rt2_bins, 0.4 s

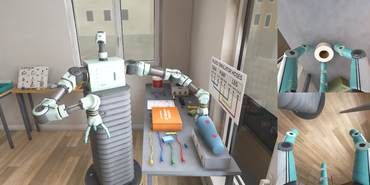R 343 -189 159, 0 0 -100, 99 -16 0, 142, tips 0 -82 147, 71 41 146, -71 41 147. L 410 668 25, 0 0 -100, -25 -97 0, 64, tips 0 40 147, 34 -20 147, -35 -20 147. Base. Camera 1378 -407 828, -83 43 -35, 47 88 -3

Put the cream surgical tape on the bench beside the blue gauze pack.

0 128 128 128 128 128 128 0 128 128 128 128 128 128 128 128 128 128 128 128 128 128 128 168 128 124 128 124 130 128 132 131 128 128 128 128
